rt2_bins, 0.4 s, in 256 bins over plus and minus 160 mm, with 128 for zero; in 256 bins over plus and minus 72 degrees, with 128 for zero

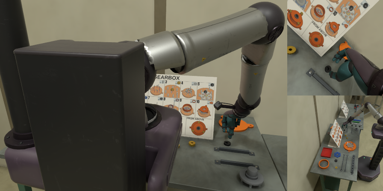R 593 -263 61, 0 0 -100, 97 25 0, 37, tips 15 21 124, 23 73 126, 6 73 125, -10 40 66, -22 39 60. Base. Camera -351 -159 586, 89 27 -36, 28 -96 -1

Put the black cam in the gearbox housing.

0 128 128 123 128 128 127 157 128 128 128 128 128 128 128 128 128 128 128 128 128 128 128 128 128 128
